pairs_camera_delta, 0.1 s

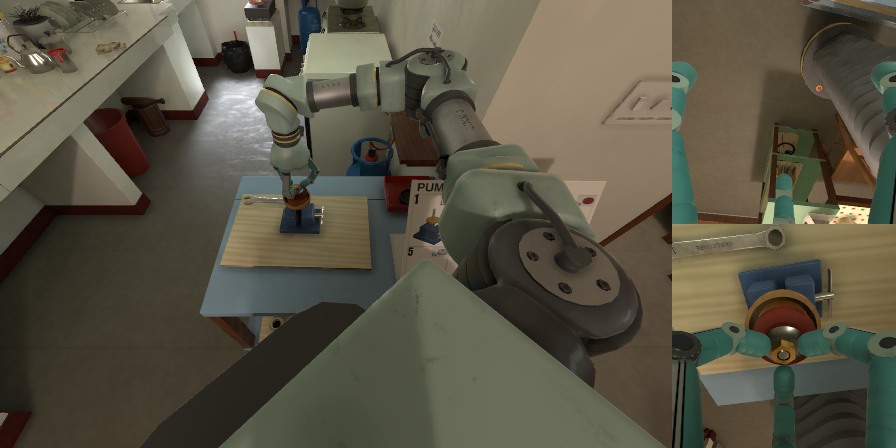R -107 -95 702, 0 60 80, 76 51 -39, 26, tips 0 -21 132, 18 10 132, -18 11 132. L -434 86 228, 0 61 80, 75 -53 40, 142, tips 0 82 147, 71 -41 147, -71 -41 147. Base. Head -41 53. Camera 663, 0 -60 -80

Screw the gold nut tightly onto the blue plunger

R: position x=+0 y=+0 z=-1 rotation rx=+0.0 ry=-23.6 rz=-31.1 thumb thumb_x=+0 thumb_y=+0 thumb_z=+0 index index_x=+0 index_y=+0 index_z=+0 middle middle_x=+0 middle_y=+0 middle_z=+0 | L: position x=+0 y=+0 z=+0 rotation rx=+0.0 ry=+0.1 rz=+0.0 | base forward=+0 left=+0 turn_left=+0.0
